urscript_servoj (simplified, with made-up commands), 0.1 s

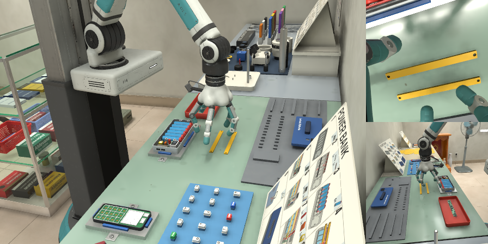R joints 9 28 114 -1 39 -38, 527 -77 812, -3 -1 -100, 87 50 -3, 86, tips 0 -58 147, 112 -37 129, 27 37 146, -29 40 147, -112 -36 129. Torso joints 597. Base. Camera 972 -1015 1343, -46 77 -44, 87 48 -7
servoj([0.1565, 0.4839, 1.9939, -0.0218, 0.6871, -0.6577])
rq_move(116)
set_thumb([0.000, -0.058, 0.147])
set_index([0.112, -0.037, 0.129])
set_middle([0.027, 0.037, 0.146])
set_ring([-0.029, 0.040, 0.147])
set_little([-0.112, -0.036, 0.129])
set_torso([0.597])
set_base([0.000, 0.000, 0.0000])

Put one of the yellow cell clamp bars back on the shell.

servoj([0.1540, 0.5161, 1.9878, -0.0101, 0.6562, -0.5071])
rq_move(147)
set_thumb([0.000, -0.049, 0.146])
set_middle([0.020, 0.028, 0.135])
set_ring([-0.022, 0.030, 0.138])
set_base([0.000, 0.000, -0.0002])
